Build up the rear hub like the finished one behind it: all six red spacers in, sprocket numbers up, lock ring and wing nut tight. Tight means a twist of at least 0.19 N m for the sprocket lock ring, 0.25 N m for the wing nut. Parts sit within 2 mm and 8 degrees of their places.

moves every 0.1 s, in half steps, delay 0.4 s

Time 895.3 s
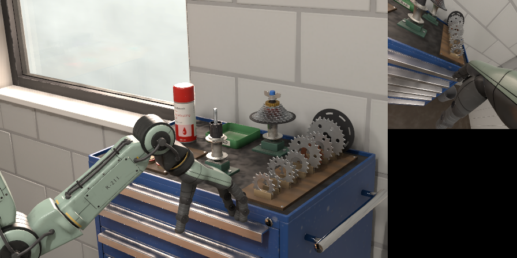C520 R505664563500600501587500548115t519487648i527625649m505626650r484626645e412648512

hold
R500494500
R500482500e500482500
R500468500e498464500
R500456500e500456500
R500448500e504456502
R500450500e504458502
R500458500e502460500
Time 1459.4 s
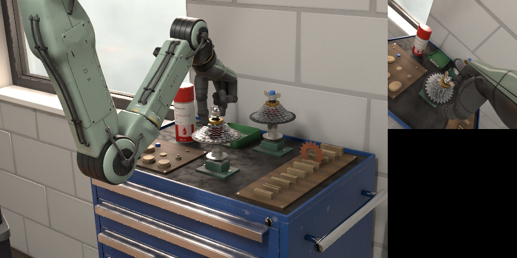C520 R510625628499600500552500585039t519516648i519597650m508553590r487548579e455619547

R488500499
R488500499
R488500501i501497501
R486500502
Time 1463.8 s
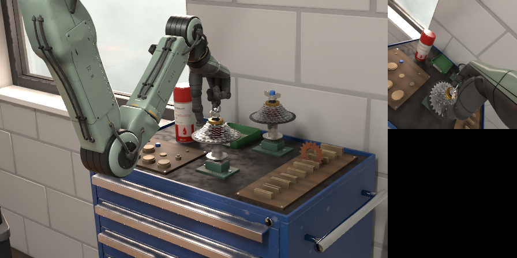C520 R506625638499600500549500587039t519516648i519595650m508553590r487548579e456618552

R507502505500470500500
R509500505502468500500
R509500505502468502500
R511500505500470502500
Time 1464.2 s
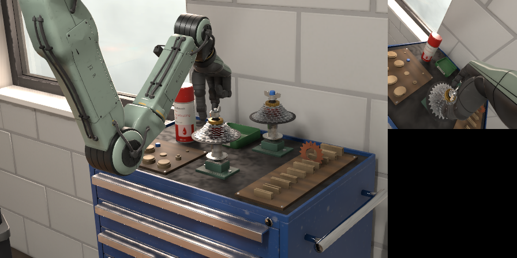C520 R507625639499600500535500594039t519516648i519596650m508553590r487548579e459617553

R513500505500470500500
R510500503500474500500
R508498503500480500500
R506500501500486500500
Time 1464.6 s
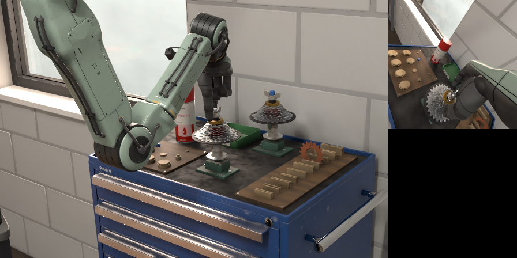C520 R509625640499600500511500599039t519516648i519596650m508553590r487548579e463616555

R504500502500490500500
hold
hold
hold
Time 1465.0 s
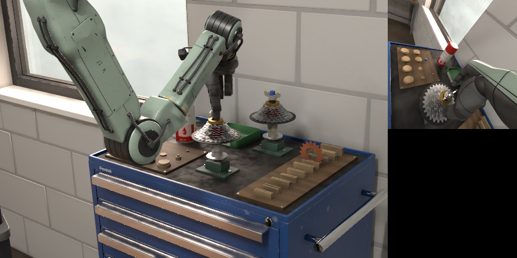C520 R511625640499600500493500600039t519516648i519596650m508553590r487548579e468614558

Rt500503501i500497500
Rt500506501i500493500
Rt500509500i500491500
Rt500510500i500490500
Rt500511500i501489500
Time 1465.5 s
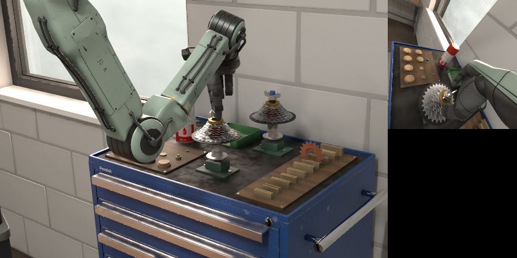C520 R511625641499600500490500599038t519517648i519595650m508553590r487548579e469613559

Rt500509500i500494500
Rt500503500i500495500
hold
Rt500504499i501493499m500500499r500500499
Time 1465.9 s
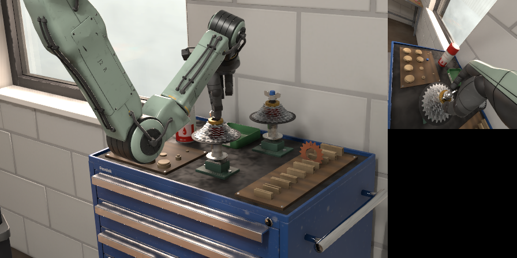C520 R511625641499600500490500599023t519527649i520585650m508553590r487548579e469613559

Rt500502500i500499500m500500499r500500501
Rm500500501r500500501
Rm500500501
Ri500501500
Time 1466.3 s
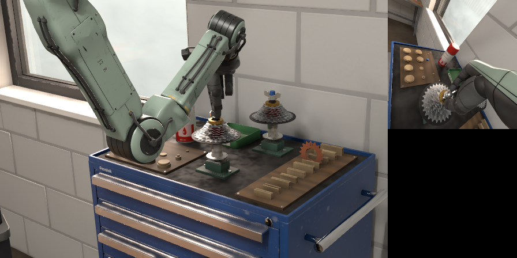C520 R511625641499600500490500599014t519532649i520578650m508553590r487548579e469613559

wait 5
R498500500500502500500
R496500500500506500500
R496500502500510500500
R498498502502510500500
R500498500500510500500
